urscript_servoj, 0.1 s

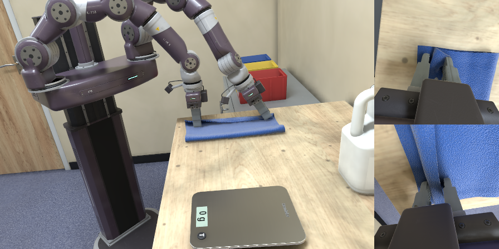R joints -53 49 30 66 0 36 10, 341 187 924, 0 0 -100, 68 -73 0, 26. L joints 14 26 67 59 -86 14 112, 516 358 929, 37 34 -87, 69 -72 1, 26. Torso joints 823. Camera 1069 -445 1359, -71 57 -42, 67 73 -14
servoj([-0.9282, 0.8471, 0.5289, 1.1433, 0.0043, 0.6201, 0.1708]) # right
rq_move(183) # right
servoj([0.2407, 0.4462, 1.1762, 1.0300, -1.4959, 0.2482, 1.9559]) # left
rq_move(183) # left
set_torso([0.823])

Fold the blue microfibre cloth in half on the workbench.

servoj([-0.9366, 0.8516, 0.5256, 1.1381, 0.0049, 0.6244, 0.1789]) # right
rq_move(126) # right
servoj([0.2517, 0.4293, 1.1942, 1.0301, -1.5063, 0.2435, 1.9575]) # left
rq_move(124) # left
